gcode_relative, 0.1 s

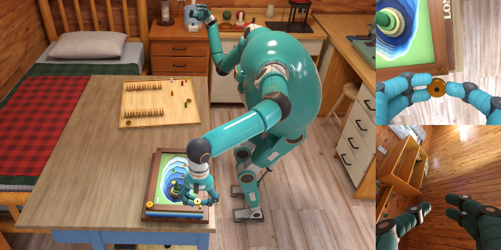R 381 -382 1189, 40 73 56, -88 12 47, 20, tips 0 -20 145, 12 18 147, -12 18 147. L 358 723 936, -1 -1 -100, -98 17 1, 16, tips 0 17 129, 12 -16 130, -12 -16 130. Base. Camera 375 1360 1765, 2 -78 -62, -100 -3 0

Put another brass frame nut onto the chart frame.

T1 G91 G1 X0.0 Y0.0 Z0.0 A0.0 B0.0 C0.0 S20.7
T2 G91 G1 X-1.8 Y5.0 Z-1.7 A0.0 B0.0 C1.9 S1.3
